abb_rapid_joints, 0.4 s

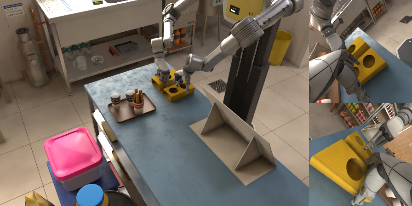R joints 12 48 -42 111 56 -47 -44, 514 -223 26, 26 -2 -96, 17 99 2, 73, tips 9 -10 132, 16 113 134, 6 47 80, -11 44 71. L joints 87 23 -127 101 43 -11 28, 500 -54 70, 13 13 -98, 20 97 15, 70, tips 9 10 133, 16 -106 136, 7 -47 80, -11 -44 71. Torso joints 918. Base. Camera 1440 806 1055, -49 -58 -66, -76 65 0
T_ROB_R: MoveAbsJ [12.3,48.1,-41.6,111.5,56.1,-46.7,-43.8], vmax, fine, tool0;
T_ROB_R: g_MoveTo 73.5;
T_ROB_R: Set_thumb [8.9,-9.6,132.5];
T_ROB_R: Set_index [16.5,112.9,133.9];
T_ROB_R: Set_middle [6.4,47.3,80.5];
T_ROB_R: Set_ring [-10.7,43.5,71.0];
T_ROB_L: MoveAbsJ [87.3,23.3,-126.5,101.3,43.1,-10.9,27.9], vmax, fine, tool0;
T_ROB_L: g_MoveTo 69.9;
T_ROB_L: Set_thumb [8.8,9.9,132.8];
T_ROB_L: Set_index [16.2,-105.8,135.5];
T_ROB_L: Set_middle [7.0,-46.6,80.1];
T_ROB_L: Set_ring [-10.7,-43.7,71.2];
Set_torso [918.3];
Set_base [0.0,0.0,0.0];

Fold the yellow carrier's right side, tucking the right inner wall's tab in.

T_ROB_R: MoveAbsJ [12.3,47.9,-41.7,111.1,56.3,-46.5,-44.1], vmax, fine, tool0;
T_ROB_R: g_MoveTo 68.8;
T_ROB_R: Set_thumb [9.9,-4.6,133.5];
T_ROB_R: Set_index [16.5,113.2,133.6];
T_ROB_R: Set_middle [7.4,47.3,81.5];
T_ROB_R: Set_ring [-10.7,43.1,70.3];
T_ROB_L: MoveAbsJ [87.7,22.5,-127.2,100.8,43.7,-11.6,28.2], vmax, fine, tool0;
T_ROB_L: g_MoveTo 67.3;
T_ROB_L: Set_thumb [9.2,9.1,132.8];
T_ROB_L: Set_index [16.2,-101.2,136.3];
T_ROB_L: Set_middle [7.1,-46.6,80.0];
T_ROB_L: Set_ring [-10.7,-43.7,71.3];
